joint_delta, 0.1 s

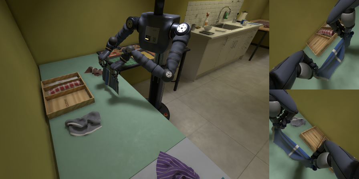R joints 5 47 -18 140 20 -90 46, 422 -249 195, 7 -2 -100, 100 -6 7, 0, tips 13 36 126, 17 51 125, 3 50 127, -12 47 121, -28 49 109. L joints 44 10 -62 111 19 -87 40, 467 -81 195, 7 -2 -100, -84 53 -7, 0, tips 14 -37 126, 20 -50 125, 4 -48 125, -13 -47 121, -28 -48 109. Torso joints 785. Base. Camera 1059 566 732, -63 -48 -61, -62 78 2

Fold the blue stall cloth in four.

R500500500499501500499501t504529488i502486495m501492495r500500500l500500500 L500500500499501500499500t504471488i499515493m501506496r500500500l500500500 B500500500
